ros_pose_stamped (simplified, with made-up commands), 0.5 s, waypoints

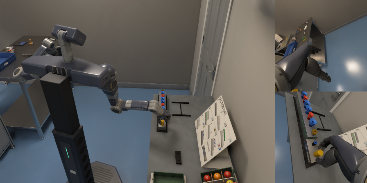R 273 -527 925, -1 0 -100, 89 -46 0, 33, tips 15 23 124, 24 71 125, 6 71 125, -10 40 66, -22 39 60. L 426 450 1185, 0 -1 -100, -82 -57 0, 96, tips 15 12 123, 21 -106 124, 4 -106 125, -13 -107 122, -28 -104 102. Base. Camera -927 -802 2023, 77 30 -56, 35 -94 -2
right_pose: {position: {x: 0.2730, y: -0.5274, z: 0.9246}, orientation: {x: 0.855, y: 0.518, z: -0.004, w: 0.000}}
right_gripper: {position: 0.0330}
right_thumb: {thumb_x: 0.0146, thumb_y: 0.0228, thumb_z: 0.1243}
right_index: {index_x: 0.0240, index_y: 0.0706, index_z: 0.1253}
right_middle: {middle_x: 0.0062, middle_y: 0.0708, middle_z: 0.1252}
right_ring: {ring_x: -0.0099, ring_y: 0.0398, ring_z: 0.0660}
right_little: {little_x: -0.0215, little_y: 0.0387, little_z: 0.0596}
left_pose: {position: {x: 0.4256, y: 0.4496, z: 1.1845}, orientation: {x: 0.886, y: -0.464, z: 0.001, w: 0.002}}
left_gripper: {position: 0.0960}
left_thumb: {thumb_x: 0.0151, thumb_y: 0.0120, thumb_z: 0.1231}
left_index: {index_x: 0.0211, index_y: -0.1057, index_z: 0.1242}
left_middle: {middle_x: 0.0040, middle_y: -0.1062, middle_z: 0.1253}
left_ring: {ring_x: -0.0125, ring_y: -0.1069, ring_z: 0.1215}
left_little: {little_x: -0.0281, little_y: -0.1044, little_z: 0.1022}
base: {forward: 0.0000, left: 0.0000, turn_left: 0.000}

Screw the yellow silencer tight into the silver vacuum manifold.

right_pose: {position: {x: 0.2731, y: -0.5259, z: 0.9236}, orientation: {x: 0.854, y: 0.520, z: 0.000, w: -0.002}}
right_gripper: {position: 0.0326}
right_thumb: {thumb_x: 0.0146, thumb_y: 0.0242, thumb_z: 0.1243}
right_index: {index_x: 0.0240, index_y: 0.0699, index_z: 0.1253}
right_middle: {middle_x: 0.0061, middle_y: 0.0693, middle_z: 0.1252}
right_ring: {ring_x: -0.0099, ring_y: 0.0399, ring_z: 0.0662}
right_little: {little_x: -0.0213, little_y: 0.0387, little_z: 0.0596}
left_pose: {position: {x: 0.4260, y: 0.4503, z: 1.1841}, orientation: {x: 0.886, y: -0.464, z: 0.001, w: 0.002}}
base: {forward: -0.0005, left: 0.0002, turn_left: 0.000}
